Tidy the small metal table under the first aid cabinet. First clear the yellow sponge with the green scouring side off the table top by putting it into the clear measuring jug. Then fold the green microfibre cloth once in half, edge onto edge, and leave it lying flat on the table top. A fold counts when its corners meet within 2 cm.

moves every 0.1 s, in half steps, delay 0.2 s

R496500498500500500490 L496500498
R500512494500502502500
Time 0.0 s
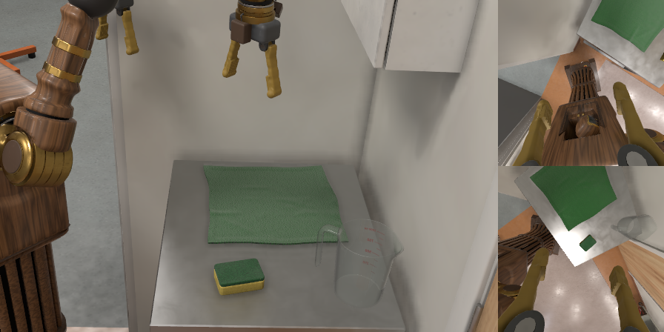C533 R506630510500600500572500431100e430590515 L431642580499600501572501431100e354592589

R501532488498504504500
R507564480497510510500
R510590473495516516500
R514612467491522523500e584550525
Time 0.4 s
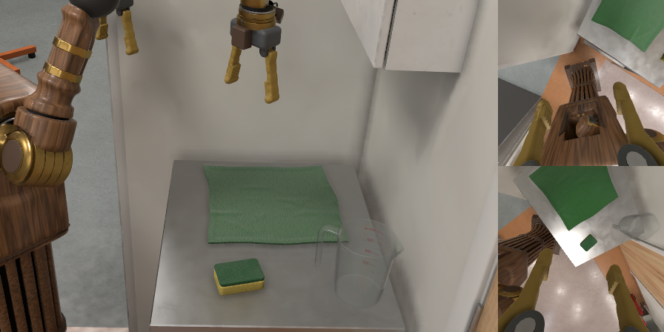C533 R507637508496600499570502428090e431591515 L431642580500600500572501431100e354592589

R514624463490526527500e598564526
R515630461486530531500e610578525
R513630461484532533500e615590518
R515630459480532533500e619604514
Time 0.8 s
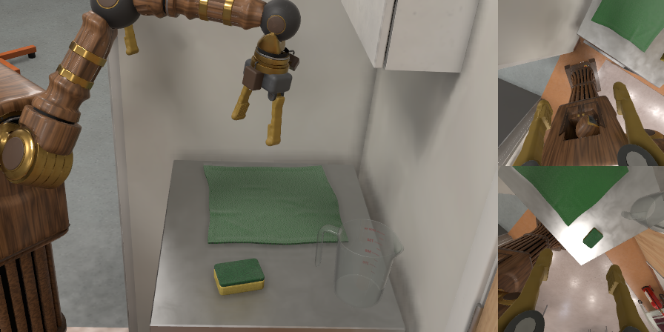C533 R510657503481598495558508419090e444598518 L431642580500600500572501431100e354592589

R513630459478532533500
R513632461478530530500
R513632461478528528500
R514626463479524523500
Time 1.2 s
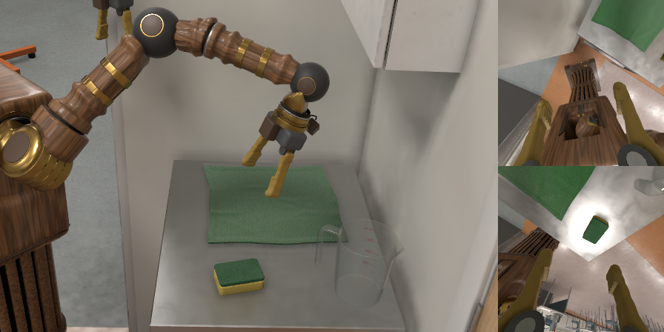C533 R514684495456589488537506407090e462614518 L431642580500600500572501431100e354592589

R514618465483518519500e579632481
R510598469489512513500e561614480
R506574476e541590485
R503544486
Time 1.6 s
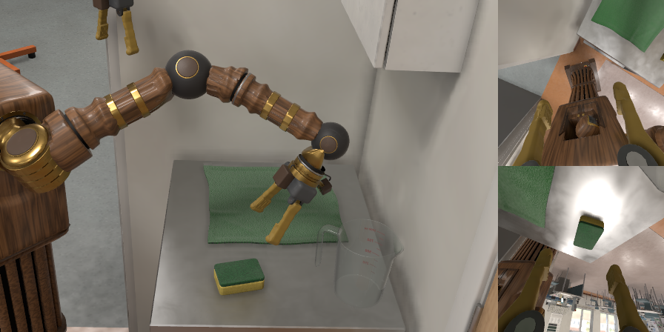C533 R517703490445582485527501404090e475633515 L431642580500600500572501431100e354592589

R499520492
R496506496500500498500
R496500498
hold
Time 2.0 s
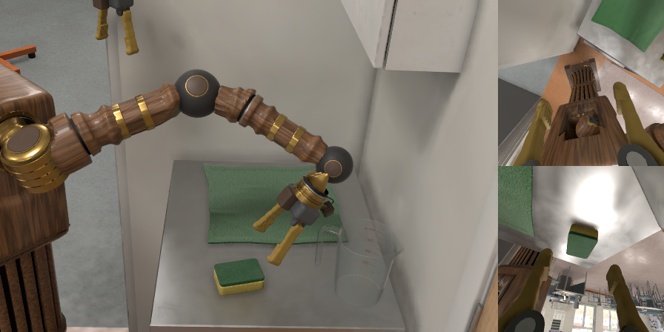C533 R517709488444582485526500403090e477638514 L431641580500600500572501431100e354592589

hold
R492508499
R486524497
R482542495
R478556495
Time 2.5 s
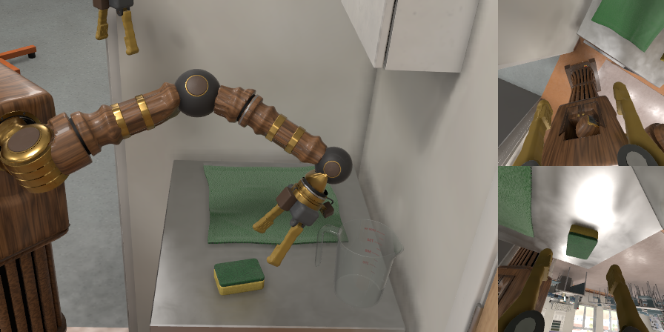C533 R517710488445582485526500403090e477638515 L431642580500600500572501431100e354592589

R476564494
R474566494
R476558494
R478548495
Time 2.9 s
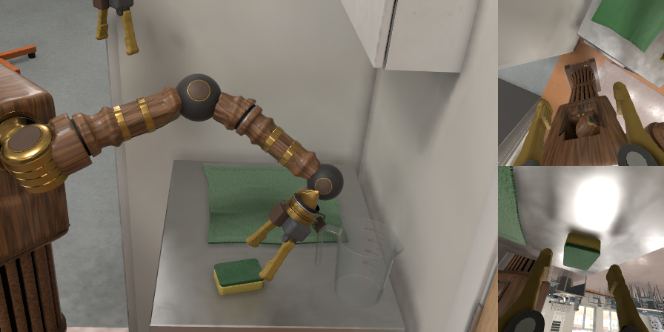C533 R513723488444582485526500403090e478642516 L431642580499600500572501431100e354592589

R484532497
R490516497
hold
hold
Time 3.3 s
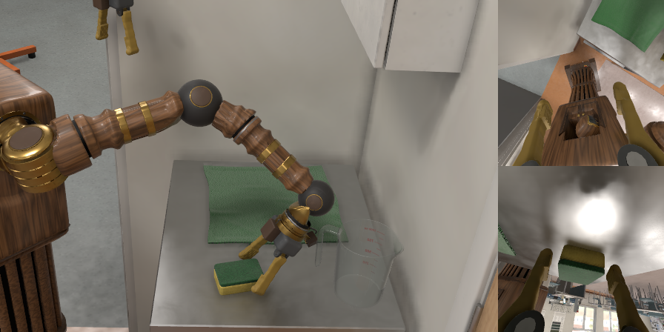C533 R511728487444582485526500403090e478644517 L431642580499600500572501431100e354592589

hold
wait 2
R494496496
hold
hold
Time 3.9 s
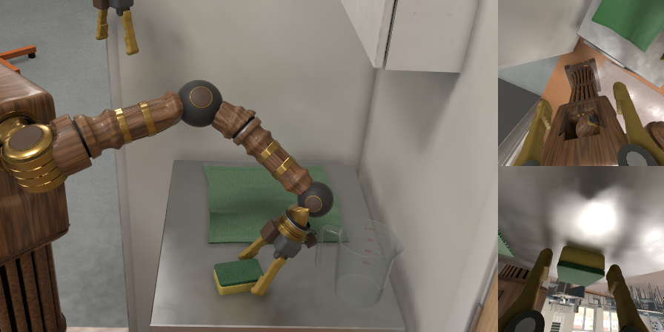C533 R510728487445582485526500403090e478644517 L431642580499600500572501431100e354592589

hold
R496498498500500500460
R496498498500500500460
R496498498500500500460
R498498498500500500474
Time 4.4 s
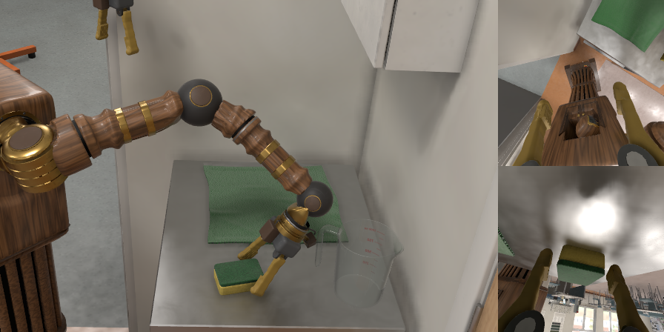C533 R510728487445582485526500403080e478644517 L431642580499600500572501431100e354592589

hold
hold
hold
hold
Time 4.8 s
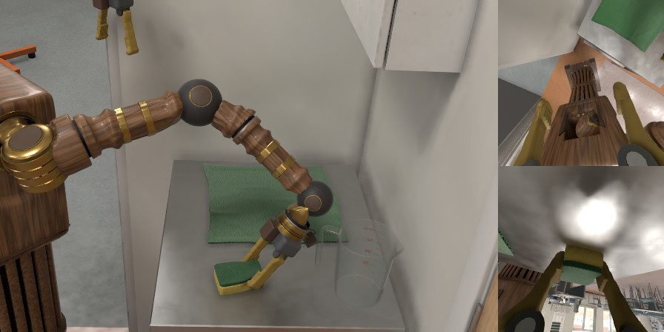C533 R510728487444582485526500403047e478644517 L431642580500600500572501431100e354592589

R496478498e501516508
R496452498
R496418498502500496500
R498394498499500490500
R500378498499502480500
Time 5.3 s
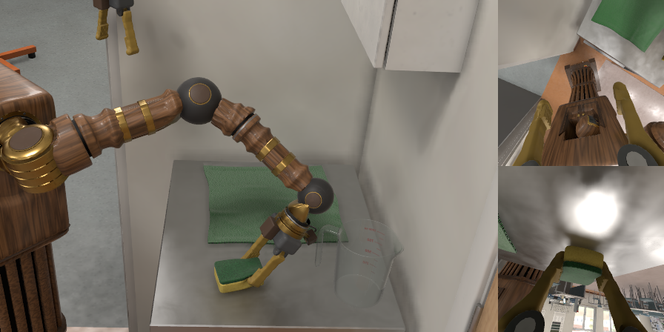C533 R510721487445582485526500403047e476640518 L431642580499600500572501431100e354592589

R500372498498504470500e451420523
R500370498500508462500e440418526
R502370498499508456500e432422527
R504370496501510452500e423426523
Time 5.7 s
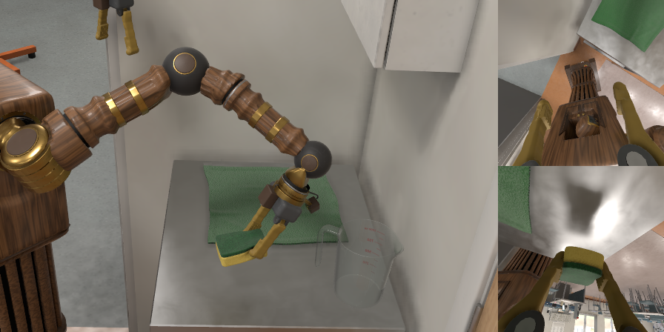C533 R511702487456589486524496403047e466621521 L431641580499600500572501431100e354592589

R510372495501510448500e425434521
R540390493502512446500e447456510
R574414491504512444500e478480499
R605454487506512443500
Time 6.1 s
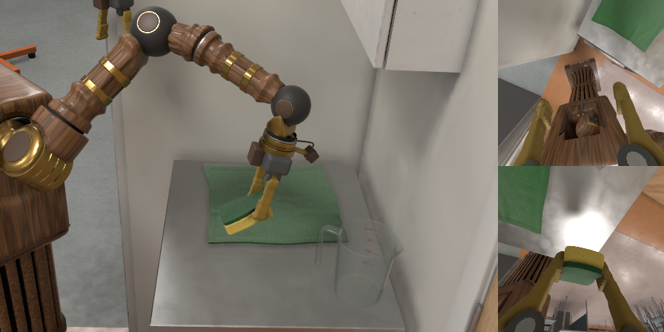C533 R514676487489599488514490402047e451606523 L431641580499600500572501431100e354592589

R625486486506512443500
R633506483508512443500
R635510485510510445500
R635512485511510449500e563546476
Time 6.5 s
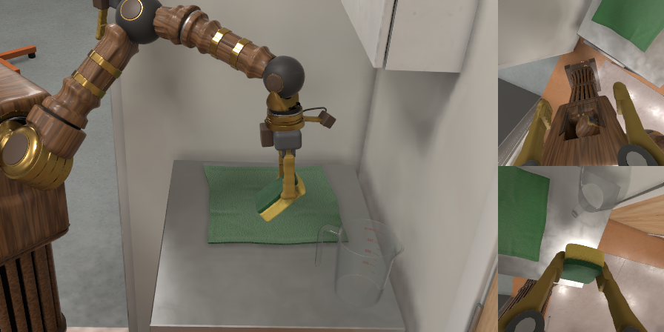C533 R532671485519598491505490401047e452605519 L431642580500600500572501431100e354592589

R633510483509508453500e569556475
R627512486509506459500
R617510486508506465500
R593510488507504478500
